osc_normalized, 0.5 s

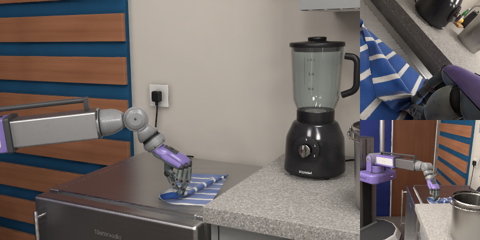R 829 -195 881, 1 0 -100, 89 -46 0, 0, tips 17 43 122, 23 57 121, 7 52 124, -8 28 65, -17 31 57. Camera 486 -1565 1332, 24 95 -18, 97 -25 -2

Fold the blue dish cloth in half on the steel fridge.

[0.091, -0.064, -0.055, -0.003, 0.014, -0.293, 1.00, 0.000, 0.000, 0.000, 0.000, 0.000, 0.000, 0.000, 0.000, 0.000, 0.000, 0.000, 0.000, 0.000, 0.000, 0.000]
